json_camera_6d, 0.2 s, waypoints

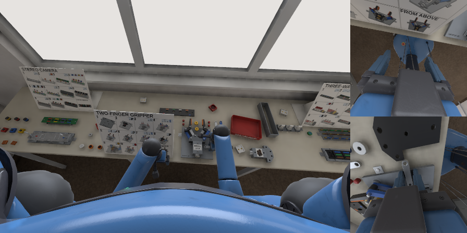R 223 191 889, 0 52 86, -6 85 -52, 26. L -92 239 760, 0 52 86, 100 6 -4, 94. Base. Camera 886, 0 -51 -86
{"right": {"position": [0.223, 0.191, 0.889], "rotation": [0.998, 0.054, -0.028, -0.061, 0.855, -0.515], "gripper": 0.026}, "left": {"position": [-0.092, 0.239, 0.760], "rotation": [0.068, -0.855, 0.514, 0.998, 0.056, -0.037], "gripper": 0.094}, "base": [0.000, 0.000, 0.000]}

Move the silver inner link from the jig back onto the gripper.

{"right": {"position": [0.223, 0.190, 0.890], "rotation": [0.998, 0.054, -0.028, -0.061, 0.855, -0.514], "gripper": 0.009}, "left": {"position": [-0.092, 0.239, 0.760], "rotation": [0.068, -0.855, 0.514, 0.998, 0.056, -0.037], "gripper": 0.094}, "base": [0.000, 0.000, 0.000]}
